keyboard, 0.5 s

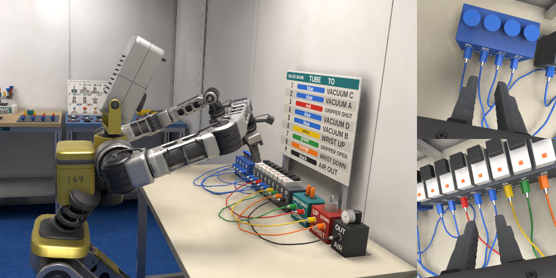R 193 352 1500, 34 88 32, 31 22 -93, 23. L 104 353 1779, 39 91 13, 31 0 -95, 23. Base. Camera 521, 1 19 98, 100 -6 0

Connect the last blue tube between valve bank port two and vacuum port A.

R> a6 s116 k5 e1 l6 z47 L> a27 f1 s53 i1 l4 z47
